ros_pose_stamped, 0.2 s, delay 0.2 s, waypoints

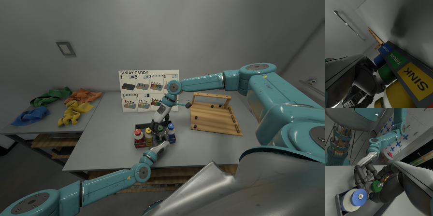R 404 -219 136, 0 -1 -100, -14 99 -1, 43, tips 15 18 125, 24 76 125, 6 76 125. L 405 -213 99, 91 -41 -7, 41 91 -2, 18, tips 9 -25 123, 14 -70 125, 7 -45 63. Base. Head -32 45. Camera 113 -43 616, 60 -38 -70, -54 -84 0
right_pose: {position: {x: 0.4041, y: -0.2186, z: 0.1364}, orientation: {x: 0.069, y: -0.998, z: 0.005, w: 0.001}}
right_gripper: {position: 0.0429}
right_thumb: {thumb_x: 0.0152, thumb_y: 0.0183, thumb_z: 0.1245}
right_index: {index_x: 0.0240, index_y: 0.0762, index_z: 0.1251}
right_middle: {middle_x: 0.0064, middle_y: 0.0761, middle_z: 0.1254}
left_pose: {position: {x: 0.4046, y: -0.2129, z: 0.0993}, orientation: {x: 0.148, y: 0.716, z: -0.148, w: 0.666}}
left_gripper: {position: 0.0177}
left_thumb: {thumb_x: 0.0087, thumb_y: -0.0248, thumb_z: 0.1232}
left_index: {index_x: 0.0143, index_y: -0.0703, index_z: 0.1251}
left_middle: {middle_x: 0.0069, middle_y: -0.0448, middle_z: 0.0629}
base: {forward: 0.0000, left: 0.0000, turn_left: 0.000}
head: {pan: -0.565, tilt: 0.781}

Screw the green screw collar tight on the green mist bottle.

right_pose: {position: {x: 0.4041, y: -0.2186, z: 0.1364}, orientation: {x: 0.487, y: -0.873, z: 0.002, w: 0.004}}
right_gripper: {position: 0.0432}
right_thumb: {thumb_x: 0.0154, thumb_y: 0.0162, thumb_z: 0.1245}
right_middle: {middle_x: 0.0064, middle_y: 0.0766, middle_z: 0.1251}
left_pose: {position: {x: 0.4040, y: -0.2112, z: 0.0876}, orientation: {x: 0.151, y: 0.719, z: -0.143, w: 0.663}}
left_gripper: {position: 0.0019}
left_thumb: {thumb_x: 0.0167, thumb_y: -0.0479, thumb_z: 0.1162}
left_index: {index_x: 0.0182, index_y: -0.0464, index_z: 0.1171}
base: {forward: 0.0001, left: 0.0001, turn_left: 0.000}
head: {pan: -0.568, tilt: 0.779}
